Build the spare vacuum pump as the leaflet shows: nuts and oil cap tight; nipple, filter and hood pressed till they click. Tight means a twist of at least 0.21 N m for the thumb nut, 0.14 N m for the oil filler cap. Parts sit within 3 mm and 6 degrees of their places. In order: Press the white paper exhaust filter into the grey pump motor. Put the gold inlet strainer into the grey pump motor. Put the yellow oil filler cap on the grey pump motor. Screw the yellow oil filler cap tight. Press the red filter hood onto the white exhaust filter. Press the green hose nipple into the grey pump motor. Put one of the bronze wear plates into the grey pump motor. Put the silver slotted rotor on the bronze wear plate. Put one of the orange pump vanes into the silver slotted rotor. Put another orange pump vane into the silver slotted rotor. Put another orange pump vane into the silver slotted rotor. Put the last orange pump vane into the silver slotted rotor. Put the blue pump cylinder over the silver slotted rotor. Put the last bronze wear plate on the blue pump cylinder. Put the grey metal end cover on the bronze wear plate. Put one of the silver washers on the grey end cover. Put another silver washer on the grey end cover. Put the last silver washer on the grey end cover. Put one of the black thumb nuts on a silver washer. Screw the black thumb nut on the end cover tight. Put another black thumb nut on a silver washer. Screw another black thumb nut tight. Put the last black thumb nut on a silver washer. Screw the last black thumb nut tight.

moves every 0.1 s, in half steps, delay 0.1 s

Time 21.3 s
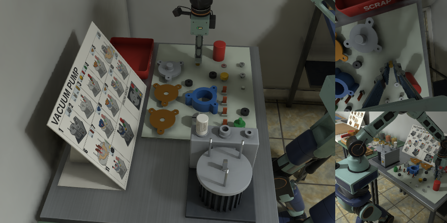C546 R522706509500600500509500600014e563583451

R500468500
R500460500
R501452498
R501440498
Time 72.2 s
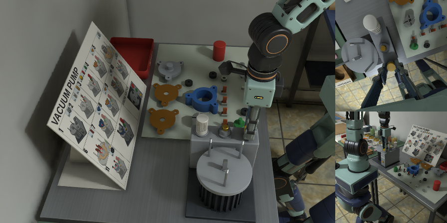C546 R547675396501600500533500594026e611548413

R500500500500580500500
R500500500500580500500
R500500500500580500500
R500500500500578500500
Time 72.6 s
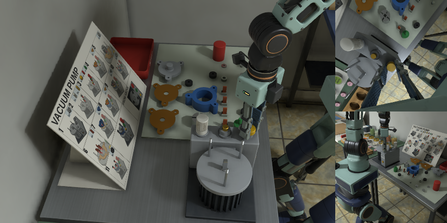C546 R547676396500600499581500558026e612548412

R500500500500578500500
R500500500500578500500
R500500500500578500500
R500500500500578500500
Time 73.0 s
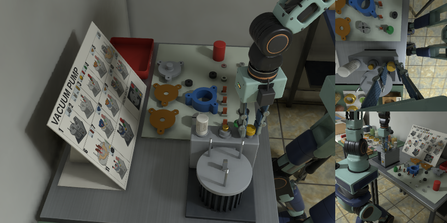C546 R547676397500600499600500503026e612548412

R500500500500580500500
R500500500500578500500
R500500500500578500500
R500500500500564500500
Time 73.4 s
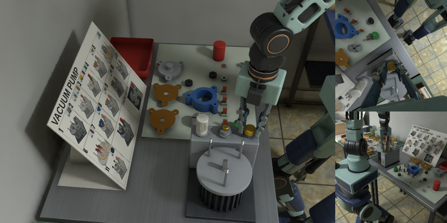C546 R548676397499600500584500446026e612548412

R500500500500532500500
hold
hold
R500500500500500500515
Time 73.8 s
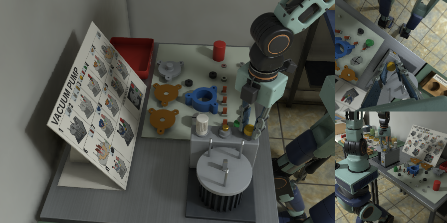C546 R548676396499600500571500429026e612548412

hold
hold
hold
hold
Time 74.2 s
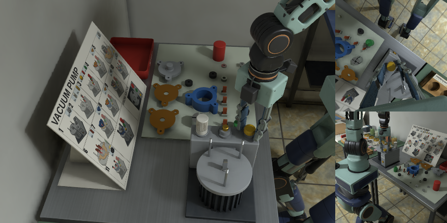C546 R548676396499600500571500429041e612548412

hold
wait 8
R500500500500488500500
R500500500500464500500
R500500500500446500500
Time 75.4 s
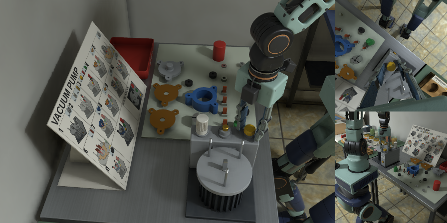C546 R548676396499600500579500438041e612548412

R500500500500438500500
R498500499500440500500
R498500499500438500500
R500500500500440500500
